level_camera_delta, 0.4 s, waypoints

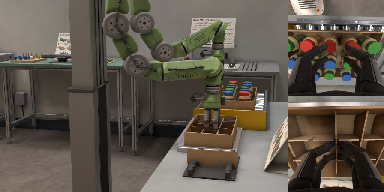R 273 476 1761, 1 100 0, 25 -1 97, 3, tips 19 -9 146, 18 10 146, -18 10 146, -18 -9 145. L 366 338 2211, 0 100 0, 27 0 96, 44, tips 18 30 147, 18 -30 147, -18 -30 147, -18 30 147. Base. Camera 474, 0 19 98, 100 1 0

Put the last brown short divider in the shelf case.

R497451475500500500522t500488501i500510500m500510501r500489501 L500500500500500500501t500500499i500500500m500500500r500500500 B500500500
